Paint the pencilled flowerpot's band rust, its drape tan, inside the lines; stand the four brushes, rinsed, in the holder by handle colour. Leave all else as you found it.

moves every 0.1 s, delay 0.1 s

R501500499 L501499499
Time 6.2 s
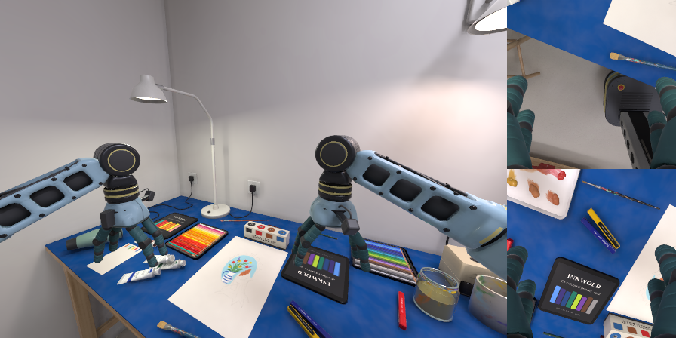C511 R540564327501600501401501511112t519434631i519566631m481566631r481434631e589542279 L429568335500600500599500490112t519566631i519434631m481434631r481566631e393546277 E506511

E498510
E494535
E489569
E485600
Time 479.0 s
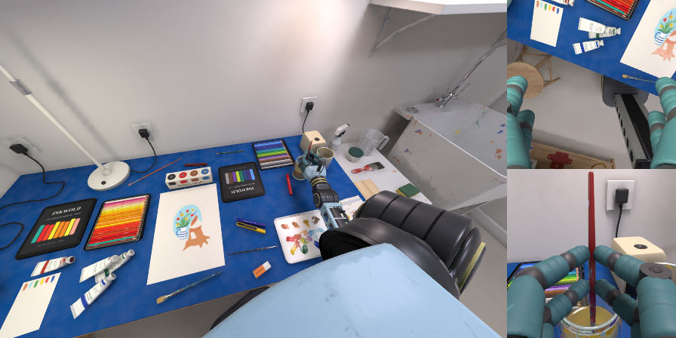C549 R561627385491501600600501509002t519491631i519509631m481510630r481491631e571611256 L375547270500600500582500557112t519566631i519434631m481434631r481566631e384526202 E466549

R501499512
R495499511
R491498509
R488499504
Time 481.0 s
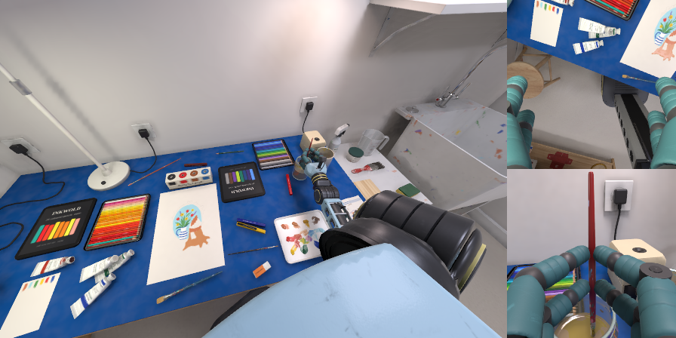C549 R561627389491501600600501509002t519491631i519509631m481510630r481491631e570612260 L374547270500600500582500557112t519566631i519434631m481434631r481566631e384526202 E466549

R487499500
R489500494
R491500491
R496500488
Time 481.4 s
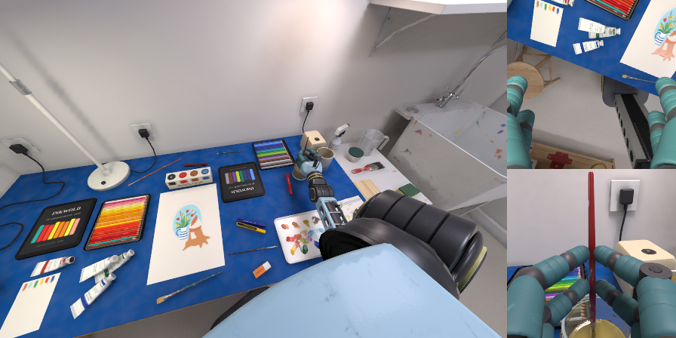C549 R557627389491501600600501509002t519491631i519509631m481510630r481491631e566613259 L375547270500600500582500557112t519566631i519434631m481434631r481566631e384526202 E466549

R501500487
R506500487
R510499489
R514500494
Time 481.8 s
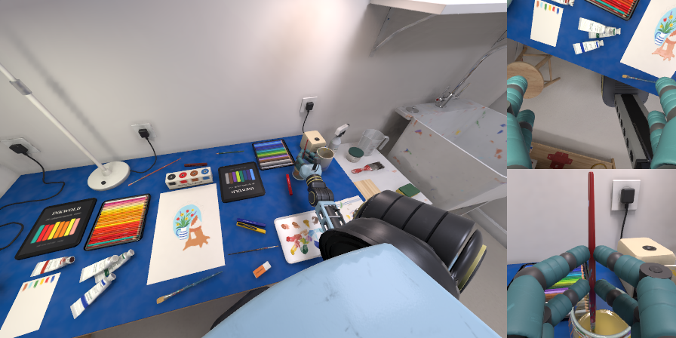C549 R557627385491501600600501509002t519491631i519509631m481510630r481491631e567612255 L375547270500600500582500557112t519566631i519434631m481434631r481566631e384526202 E466549

R515500498
R514501504
R510500508
R505500511
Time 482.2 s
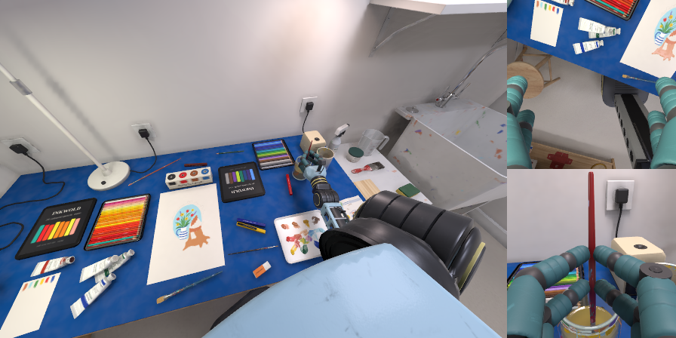C549 R561627385491501600600501509002t519491631i519509631m481510630r481491631e571611256 L375547270500600500582500557112t519566631i519434631m481434631r481566631e384526202 E466549

R500499513
R495500511
R491499509
R492499505
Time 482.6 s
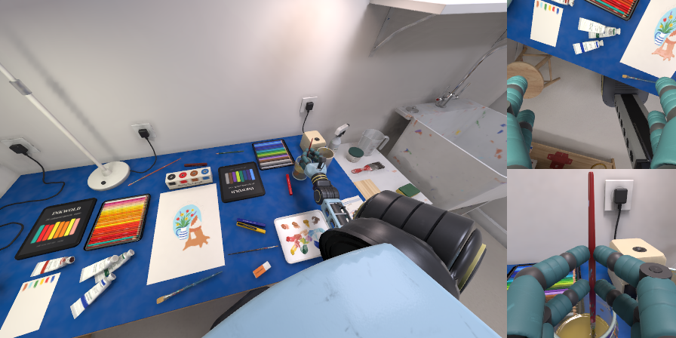C549 R561627389491501600600501509002t519491631i519509631m481510630r481491631e570612260 L375547270500600500582500557112t519566631i519434631m481434631r481566631e384526202 E466549

hold
hold
hold
hold
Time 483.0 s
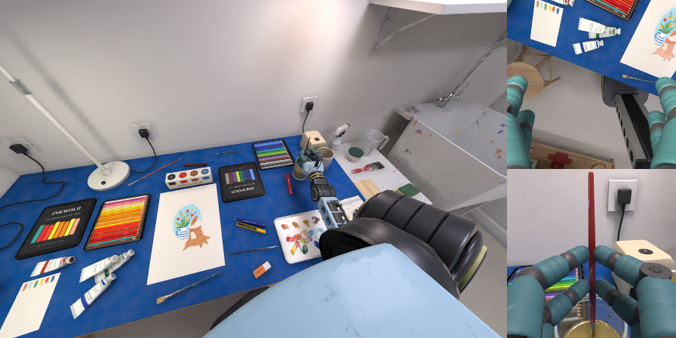C549 R559627390491501600600501509002t519491631i519509631m481510630r481491631e569612261 L375547270500600500582500557112t519566631i519434631m481434631r481566631e384526202 E466549

hold
R496499498
R492499497
R490500493
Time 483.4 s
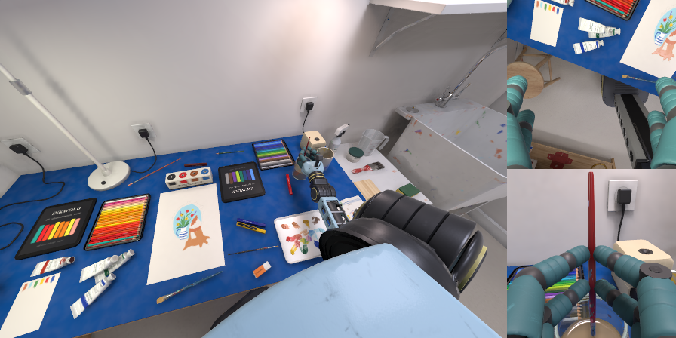C549 R558627390491501600600501509002t519491631i519509631m481510630r481491631e568613260 L375547270500600500582500557112t519566631i519434631m481434631r481566631e384526202 E466549

R492500490
R496500487
R501500487
R506500487
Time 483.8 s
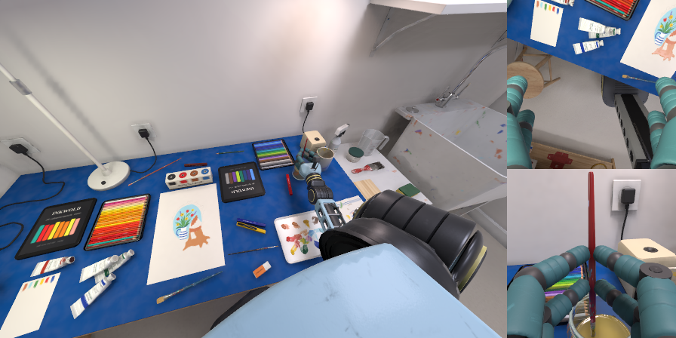C549 R556627387491501600600500508002t519491631i519509631m481510630r481491631e566613257 L375547270500600500582500557112t519566631i519434631m481434631r481566631e384526202 E466549

R509500490
R513500494
R514499499
R513499505
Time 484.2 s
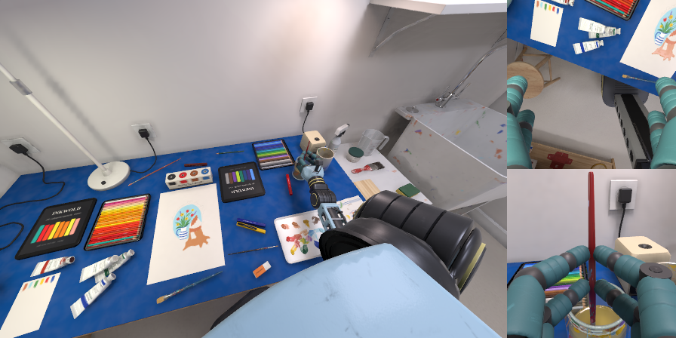C549 R559627384491501600600501509002t519491631i519509631m481510630r481491631e569611255 L375547270501600500582500557112t519566631i519434631m481434631r481566631e384526202 E466549

R510499509
R505499512
R500499513
R495499511
